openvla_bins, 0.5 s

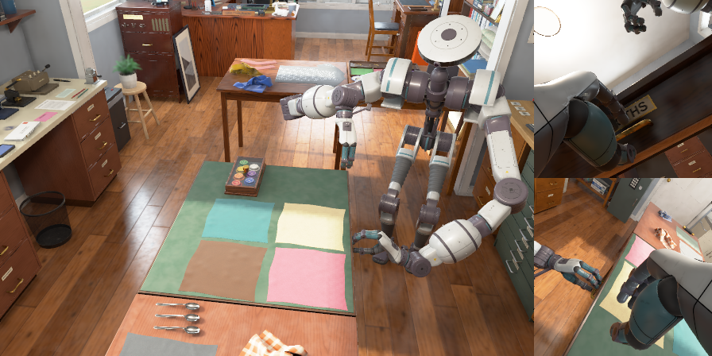R 320 -70 1683, 0 83 55, -10 55 -83, 34, tips 21 31 153, 30 85 154, 6 85 154. L 356 266 1669, -95 15 26, 26 83 50, 34, tips 21 -31 153, 30 -85 155, 6 -85 155. Base. Camera 1849, 0 -84 -55

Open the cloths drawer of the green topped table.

128 128 128 128 128 128 73 128 128 128 128 128 128 128 128 128 115 129 129 127 128 126 72 128 128 128 128 128 128 128 128 128 128 128 128
